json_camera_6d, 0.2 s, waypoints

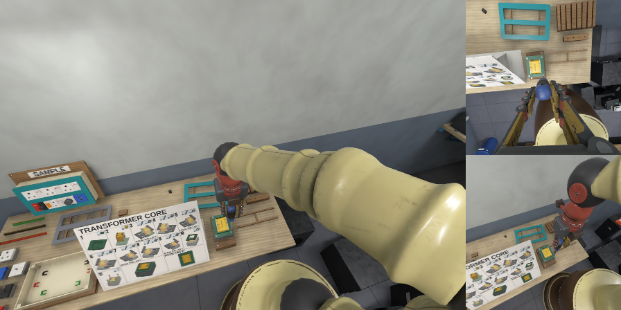R -6 192 666, 0 66 75, 98 -15 14, 31. Base. Camera 1687, 0 -66 -75
{"arm": {"position": [-0.006, 0.192, 0.666], "rotation": [-0.206, -0.737, 0.644, 0.979, -0.155, 0.135], "gripper": 0.031}, "base": [0.000, 0.000, 0.000]}

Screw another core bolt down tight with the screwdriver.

{"arm": {"position": [-0.005, 0.195, 0.670], "rotation": [-0.246, -0.731, 0.637, 0.969, -0.182, 0.165], "gripper": 0.025}, "base": [0.001, -0.001, 0.000]}
